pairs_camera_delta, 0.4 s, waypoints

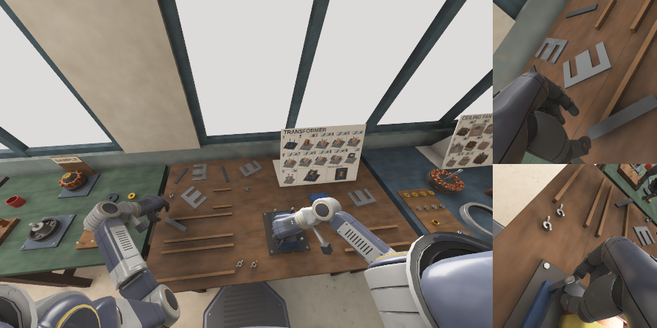R 134 290 644, 0 64 77, -100 8 -6, 5, tips 15 33 125, 15 62 125, 7 45 63, -10 43 56, -22 42 51. L -356 215 700, 0 65 76, -43 69 -59, 18, tips 15 -24 124, 15 -70 126, 6 -43 74, -10 -40 66, -21 -40 59. Base. Camera 1541, 0 -65 -76

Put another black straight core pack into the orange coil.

R: position x=+0 y=+2 z=+2 grip=-5 thumb thumb_x=+0 thumb_y=+13 thumb_z=-5 index index_x=+2 index_y=-13 index_z=-4 middle middle_x=+0 middle_y=+0 middle_z=+0 ring ring_x=+0 ring_y=+0 ring_z=+0 little little_x=+0 little_y=+0 little_z=+0 | L: grip=-1 thumb thumb_x=+0 thumb_y=+0 thumb_z=+0 index index_x=+0 index_y=+0 index_z=+0 middle middle_x=+0 middle_y=+0 middle_z=+0 ring ring_x=+0 ring_y=+0 ring_z=-1 little little_x=-1 little_y=+0 little_z=+0
